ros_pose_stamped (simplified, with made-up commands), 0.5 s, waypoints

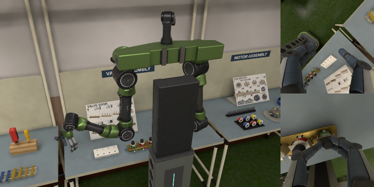R 326 -106 893, -3 -17 -98, -10 -98 17, 18, tips 0 -18 144, 12 16 145, -12 16 146. L 123 582 1137, 0 0 -100, 82 57 0, 60, tips 0 39 145, 12 -38 146, -12 -38 147. Base. Camera -1059 483 2111, 84 -26 -48, -30 -95 0
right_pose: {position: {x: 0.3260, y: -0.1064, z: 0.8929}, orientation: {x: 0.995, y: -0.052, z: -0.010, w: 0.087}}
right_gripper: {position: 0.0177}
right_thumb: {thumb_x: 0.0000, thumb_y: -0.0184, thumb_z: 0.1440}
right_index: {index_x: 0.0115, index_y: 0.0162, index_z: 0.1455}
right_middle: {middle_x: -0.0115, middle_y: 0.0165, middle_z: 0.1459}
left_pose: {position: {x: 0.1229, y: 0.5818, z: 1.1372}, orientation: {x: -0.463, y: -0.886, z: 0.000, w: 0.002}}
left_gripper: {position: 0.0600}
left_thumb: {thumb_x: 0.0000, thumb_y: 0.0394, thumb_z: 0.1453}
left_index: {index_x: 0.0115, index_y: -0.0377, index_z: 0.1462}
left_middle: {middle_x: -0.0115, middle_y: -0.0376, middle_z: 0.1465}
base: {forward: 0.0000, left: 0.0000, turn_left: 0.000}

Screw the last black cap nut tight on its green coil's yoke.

right_pose: {position: {x: 0.3265, y: -0.1072, z: 0.8946}, orientation: {x: 0.950, y: -0.299, z: -0.030, w: 0.083}}
right_gripper: {position: 0.0028}
right_thumb: {thumb_x: 0.0000, thumb_y: 0.0037, thumb_z: 0.1335}
right_index: {index_x: 0.0115, index_y: -0.0008, index_z: 0.1385}
right_middle: {middle_x: -0.0115, middle_y: -0.0016, middle_z: 0.1381}
left_pose: {position: {x: 0.1226, y: 0.5814, z: 1.1374}, orientation: {x: -0.463, y: -0.886, z: 0.000, w: 0.002}}
left_gripper: {position: 0.0603}
left_index: {index_x: 0.0115, index_y: -0.0371, index_z: 0.1462}
left_middle: {middle_x: -0.0115, middle_y: -0.0379, middle_z: 0.1466}
base: {forward: 0.0000, left: -0.0002, turn_left: 0.000}
